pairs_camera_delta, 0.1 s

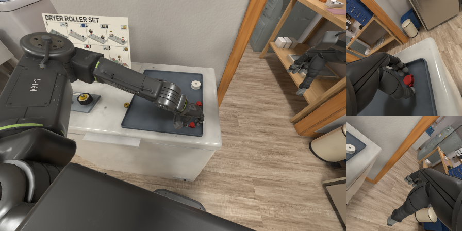R 337 -98 352, 0 59 81, 30 -77 57, 81, tips 13 -10 103, 18 89 104, 3 89 105, -11 90 102, -24 88 86. L 78 34 529, 0 59 81, -95 26 -19, 37, tips 13 -14 104, 20 -64 105, 5 -64 105, -8 -34 55, -18 -33 50. Base. Camera 1319, 0 -59 -81

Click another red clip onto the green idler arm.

R: position x=+0 y=+0 z=+0 | L: position x=+0 y=+4 z=+5 rotation rx=+0.1 ry=+0.0 rz=+0.0 grip=-8 thumb thumb_x=+0 thumb_y=-4 thumb_z=+0 index index_x=+0 index_y=+6 index_z=+0 middle middle_x=+0 middle_y=+4 middle_z=+0 ring ring_x=+0 ring_y=+0 ring_z=+0 little little_x=+0 little_y=+0 little_z=-1 | base forward=+0 left=+0 turn_left=+0.0
